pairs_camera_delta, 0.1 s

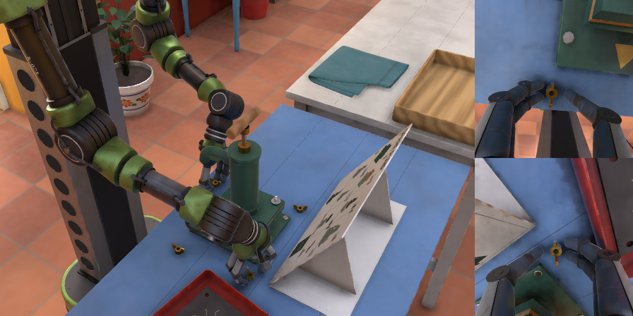R 34 271 1167, 1 76 65, -89 31 -35, 32, tips 0 -25 145, 12 24 146, -12 24 147. L -64 68 1410, 1 76 65, -53 55 -64, 31, tips 0 25 145, 12 -24 147, -12 -24 147. Base. Camera 1737, -1 -76 -64

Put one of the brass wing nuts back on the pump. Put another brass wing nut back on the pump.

R: position x=+0 y=+0 z=+1 rotation rx=+0.0 ry=+0.2 rz=+0.2 grip=-6 thumb thumb_x=+0 thumb_y=+4 thumb_z=+0 index index_x=+0 index_y=-4 index_z=+0 middle middle_x=+0 middle_y=-5 middle_z=+0 | L: position x=+0 y=+0 z=+0 grip=-6 thumb thumb_x=+0 thumb_y=-3 thumb_z=+0 index index_x=+0 index_y=+4 index_z=+0 middle middle_x=+0 middle_y=+5 middle_z=+0 | base forward=+0 left=+0 turn_left=+0.0
